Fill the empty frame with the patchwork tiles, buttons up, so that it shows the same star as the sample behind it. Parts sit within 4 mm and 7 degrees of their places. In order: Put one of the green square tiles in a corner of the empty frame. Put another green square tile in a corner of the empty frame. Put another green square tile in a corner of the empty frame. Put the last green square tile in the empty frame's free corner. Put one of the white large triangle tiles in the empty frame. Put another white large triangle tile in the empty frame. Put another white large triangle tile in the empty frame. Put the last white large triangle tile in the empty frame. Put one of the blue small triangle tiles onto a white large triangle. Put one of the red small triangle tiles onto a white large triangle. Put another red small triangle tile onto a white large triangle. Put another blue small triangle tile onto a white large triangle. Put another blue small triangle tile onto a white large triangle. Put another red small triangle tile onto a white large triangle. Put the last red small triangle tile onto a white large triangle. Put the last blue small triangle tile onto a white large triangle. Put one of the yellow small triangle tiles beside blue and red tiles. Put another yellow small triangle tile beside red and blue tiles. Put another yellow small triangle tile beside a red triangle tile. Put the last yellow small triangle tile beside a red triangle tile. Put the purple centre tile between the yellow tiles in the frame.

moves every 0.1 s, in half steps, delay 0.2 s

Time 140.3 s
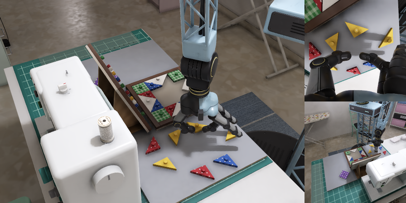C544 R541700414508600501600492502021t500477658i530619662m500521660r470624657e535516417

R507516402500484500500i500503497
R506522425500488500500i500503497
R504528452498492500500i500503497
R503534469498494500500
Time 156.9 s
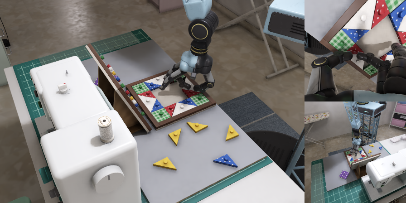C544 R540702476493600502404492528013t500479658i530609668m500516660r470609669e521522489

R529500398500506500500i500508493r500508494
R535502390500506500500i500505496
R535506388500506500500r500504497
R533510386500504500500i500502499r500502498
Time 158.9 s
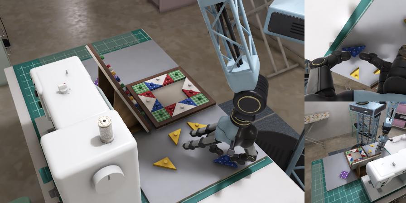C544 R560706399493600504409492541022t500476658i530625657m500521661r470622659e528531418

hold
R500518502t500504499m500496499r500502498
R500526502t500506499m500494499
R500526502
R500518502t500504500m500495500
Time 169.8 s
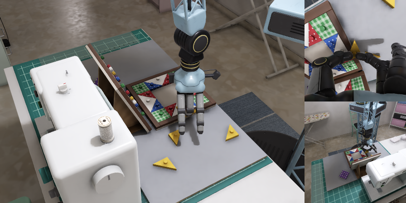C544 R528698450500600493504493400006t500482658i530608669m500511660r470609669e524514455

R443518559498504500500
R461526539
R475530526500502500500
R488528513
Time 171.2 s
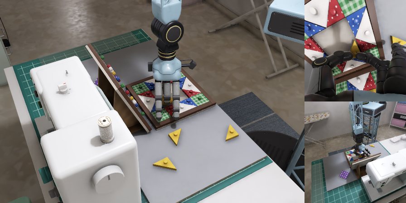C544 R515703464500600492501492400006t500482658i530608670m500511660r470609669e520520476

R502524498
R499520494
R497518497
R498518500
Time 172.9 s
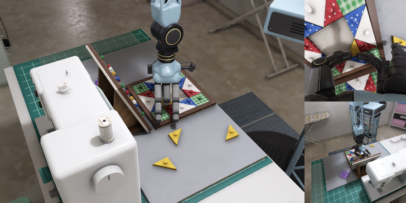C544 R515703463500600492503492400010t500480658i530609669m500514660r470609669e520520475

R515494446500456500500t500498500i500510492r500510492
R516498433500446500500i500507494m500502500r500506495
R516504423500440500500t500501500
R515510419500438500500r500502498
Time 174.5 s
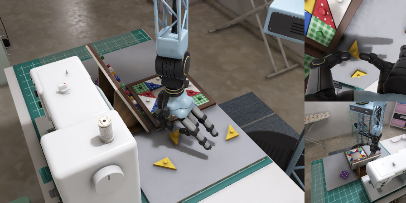C544 R522706426507600496587492452020t500477658i530625657m500521660r470624657e522523441

hold
R500520498t500503500m500496500
R500530498t500505500m500495500
R500528498m500495500
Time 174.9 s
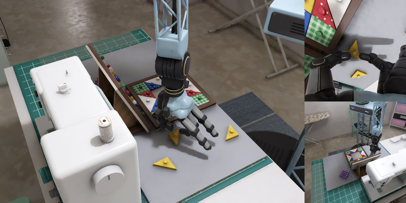C544 R522706426507600496587492452020t500477658i530625657m500520660r470624657e522523441

R500518498t500504500m500495500
Rt500503500m500495500
Rt500503500m500495500
R500510500t500504500m500495500
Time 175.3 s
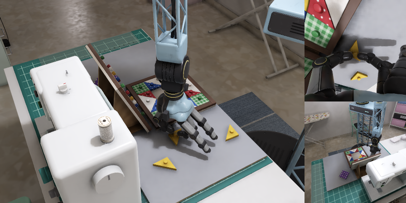C544 R522709425507600496587492452009t500482658i530625657m500514660r470624657e522526440

Rt500499500m500499500
Rt500501499i500497503m500496498r500498502
Rt500501498i500495505m500496497r500494505
Rt500503499i500493506m500495498r500493506
R500510500i500492506m500496498r500492506
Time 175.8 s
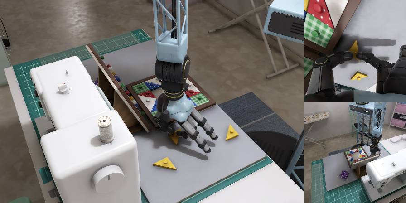C544 R522709425507600496587492452006t500483658i530624658m500512660r470624658e522526439

R500506500r500492506
R500500498i500493505r500492506
R500494500i500493505r500493505
R498484509
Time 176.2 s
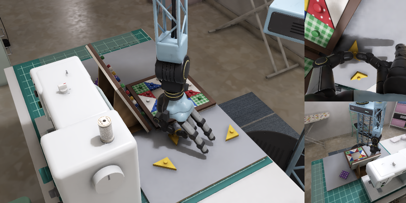C544 R522708425507600496587492452005t500483658i530615664m500512660r470614665e522525440

R496472528
R488468550
R479472574
R473484592
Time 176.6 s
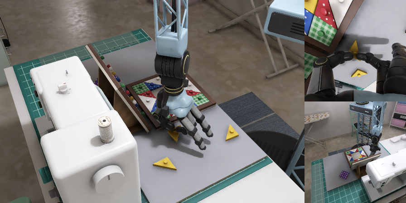C544 R522702428507600497587492452005t500483658i530609669m500512660r470609669e523519447

R467494603500502498500
R467506610
R467514612500502500500
R470516609500502500500
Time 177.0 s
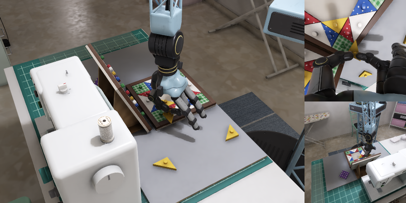C544 R516697447507600496587492451005t500483658i530609669m500512660r470609669e522516472

R469512603
R469512595500502500500
R474514579
R480520558500502502500
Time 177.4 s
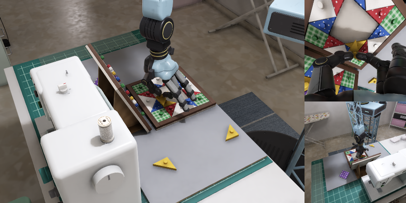C544 R510698468507600496586492450005t500483658i530609669m500512660r470609669e524519496

R488524537
R494526522
R497524513
R497520507
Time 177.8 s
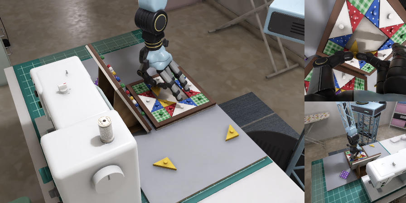C544 R507700479507600496586492450005t500483658i530609669m500512660r470609669e525522505

R500514502
hold
hold
R500510500
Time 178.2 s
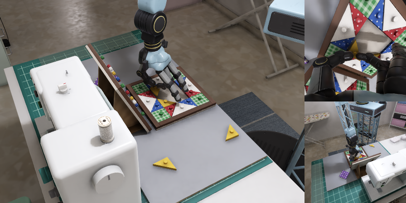C544 R506702480507600496586492449005t500483658i530609669m500512660r470609669e524523505

hold
R500514502500504500500
R502518502500506500500
R502524500
R502526500
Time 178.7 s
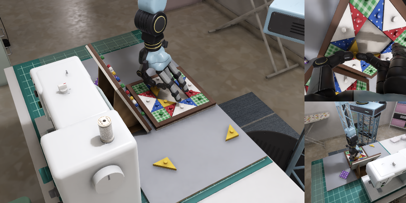C544 R506703480507600496585493448005t500483658i530609669m500512660r470609669e524524504

R498524502
R495520505
R495518503
R497516503
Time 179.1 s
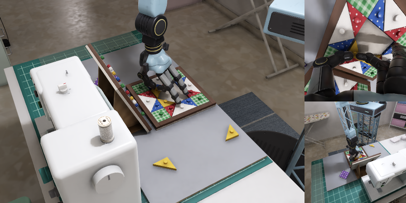C544 R506706480507600496585492447005t500483658i530609669m500512660r470609669e523526504

R500514500
hold
R500512500
hold
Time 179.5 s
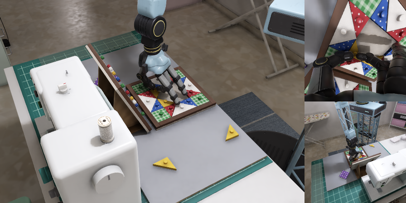C544 R506706481506600496585493447005t500483658i530609669m500512660r470609669e522527504

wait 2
R500510500t500501499m500498499
R500508500t500500501m500499500
R500506500t500499500m500501500
R500502500
R500498500t500498500m500502500
R504492499t500496500i500507495m500505500r500507495
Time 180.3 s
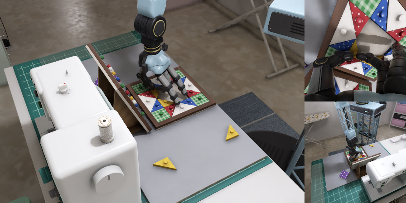C544 R506706481507600496585493447006t500483658i530609669m500513660r470609669e523526504

R516488490500502500500t500493500i500511492m500508500r500511492
R534486478t500495500i500513491r500513491
R557492459500502498500i500510493r500510492
R568498446500502500500i500506495
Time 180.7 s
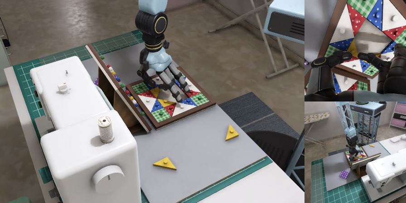C544 R509702479506600496584493446018t500478658i530618662m500519660r470618662e524522501

R570502444500504500500r500503497
R566504445i500501499
R565504449500502498500i500503497r500501499
R569508448500502498500e503498383
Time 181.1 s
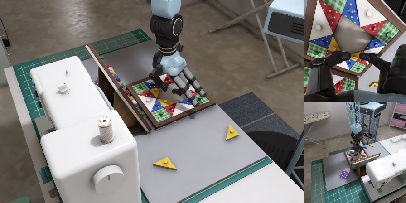C544 R522700468506600496583493445021t500477658i530622660m500521661r470624658e522517477

R574510443500504500500e506502386
R580512435502504500500t500500499e508510388
R589514429502504500500e512514385
R594512424e522516374
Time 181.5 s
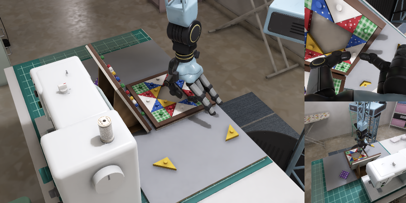C544 R536700457506600495582492443021t500476658i530622659m500521661r470624657e523517453

R598508421500504500500e531514370
R594506422e538512375
R591510427500504500500e540518385
R580516435e536522400
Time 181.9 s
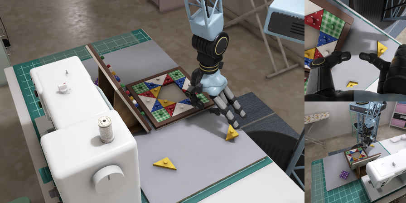C544 R555700441506600496580493440021t500477658i530622659m500521661r470624657e528519428

R566520447500502498500e530524420
R549526463498502498500
R534534476
R520534488
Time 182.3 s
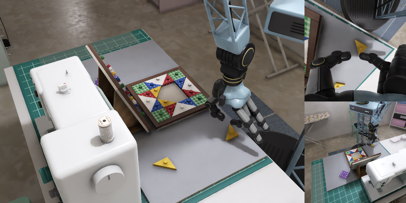C544 R568702430506600496579492439021t500477658i530622659m500521661r470624657e535524410

R510530492500500500500
R505522497
hold
hold
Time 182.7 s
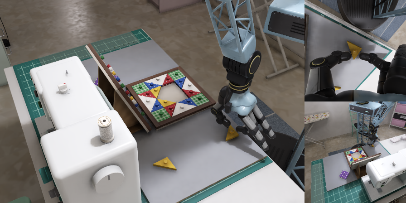C544 R571706428506600495579492439021t500477658i530622659m500521661r470624657e535530406

R500510500
hold
R500512500t500502500i500503497m500498499
R500520502t500505500m500494499
R498528502m500495500
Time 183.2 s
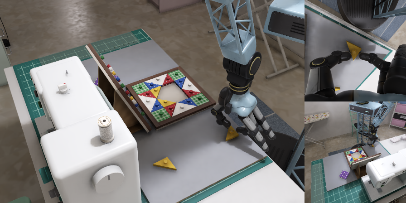C544 R571706428506600495579492439021t500477658i530622659m500521660r470624657e535530406

R498526500t500504500i500503497m500495500
R498518500t500503500m500495500
Rt500503500m500495500
Rt500503500m500495500
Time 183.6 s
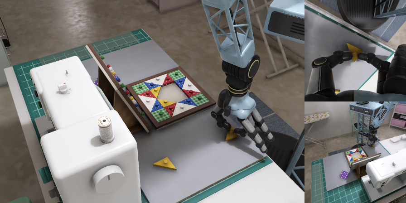C544 R571709428506600495579492439010t500481658i530621660m500515660r470624657e534533405

R500510500t500504500m500495500
Rt500500499m500498499
Rt500501499i500500499m500497498r500495504
Rt500501498i500498502r500493506
Ri500497502r500493506
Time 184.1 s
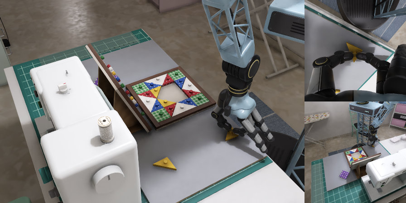C544 R571709428506600495579492439006t500483658i530620661m500512660r470623658e534533405

R500510500i500498501r500493505
R500508500r500492506
R500502500i500502499r500492505
R500492498
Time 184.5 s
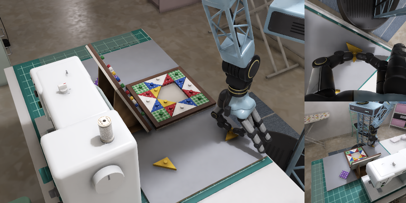C544 R571709428506600495579492439006t500483657i530612668m500512660r470614665e534533405

R493482506
R484472520t500502499i500501499m500497498r500498501
R466470540
R445474557500498500500
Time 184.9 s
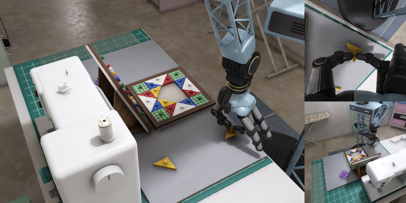C544 R570704429506600495579492439006t500483657i530615665m500512660r470609668e535527408

R432482574500496500500i500498502
R425490588
R425496596500498500500
R423504599500498500500i500500499m500497499
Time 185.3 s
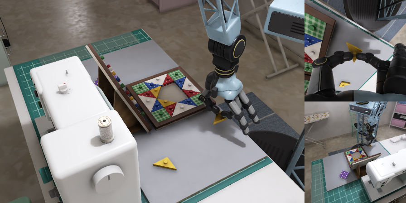C544 R557698443506600495580492440006t500483658i530614666m500512660r470608669e529518428

R422510593500496500500
R425512586i500500499
R429510577i500495503
R440512562
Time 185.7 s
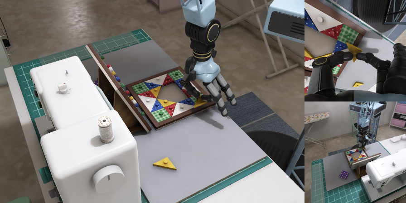C544 R542697462507600495581492442006t500483658i530613666m500512660r470608669e523515455

R453518545500498502500
R470528529
R483532516
R494528510
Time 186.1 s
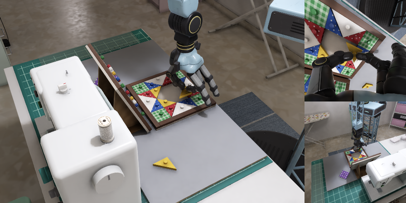C544 R532699472506600495582492443006t500483658i530608669m500512660r470608669e522515471

R497522505
hold
hold
hold
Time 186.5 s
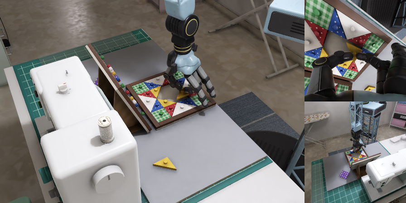C544 R531702473506600495582492443006t500483658i530608669m500512660r470608669e521518472

R502514500500498500500
R502520502500496500500
R500526502
R500528502
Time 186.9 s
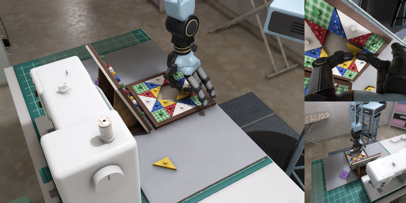C544 R531702473506600496583492444006t500483658i530608669m500512660r470608669e520519471

R502526502e493518506
R504522501e495514503
R504518501e497510497
R504516499e497508495
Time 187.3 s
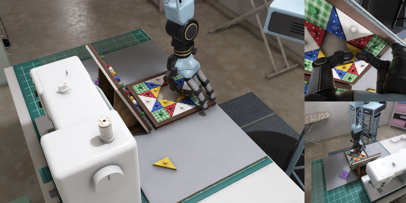C544 R532706474506600496583492444006t500483658i530608669m500512660r470608669e519523471

Re499504496
R500512500
hold
R500510500
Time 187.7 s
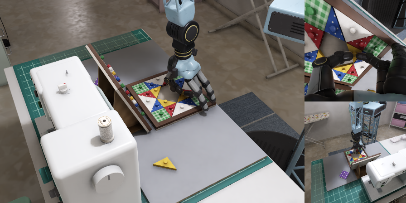C544 R532707473506600496583492445006t500483657i530608669m500512660r470608669e519524470

hold
Rt500501500m500498499
R500508500t500499500m500499500
R500506500m500501500
R500504500
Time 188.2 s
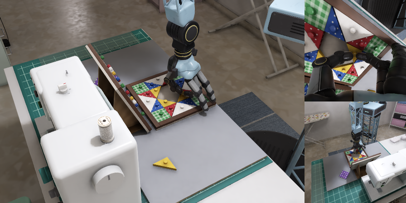C544 R532706473506600496583493444006t500482658i530608669m500511660r470608669e519524470

R502500500t500498500i500501499m500503500r500501499
R500492500t500496500i500507496m500506500r500507496
R499488496500504498500t500494500i500512492m500508500r500510494
R497488486500514498500t500496500i500512491m500507500r500510493
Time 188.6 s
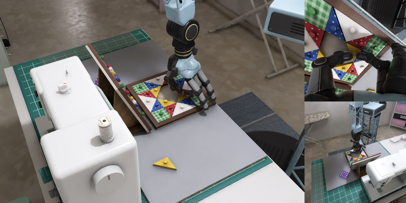C544 R532705473506600496583493444010t500481658i530609668m500514660r470609668e519521471

R496492472500530500500i500509493r500509493
R493496457500546500500i500506495r500507494
R492500442500560500500i500504497
R491504439500568500500r500503498
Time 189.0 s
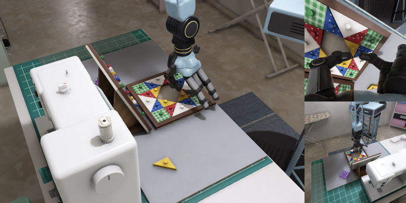C544 R531701468506600495571492430021t500477657i530623658m500521660r470621660e521517471

R494504434500570500500i500501499
R495506431500572500500
R496508433500572500500
R496508433498572500500
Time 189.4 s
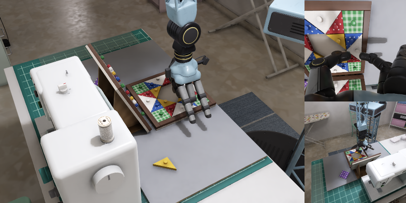C544 R529700455502600493530493405021t500476658i530624658m500521660r470625657e522516463

R495508431498572500500
R496510433500572500500
R495512431500570500500
R495512429500570500500
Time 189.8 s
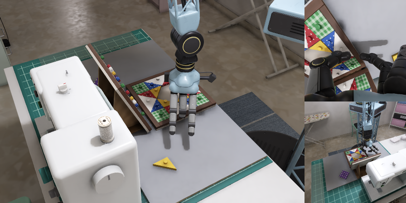C544 R528699442499600493479492403021t500476658i530624657m500521660r470624657e523516454

R493510432500572500500
R491510432500572502500
R491510432498572502500
R491510432498570500500
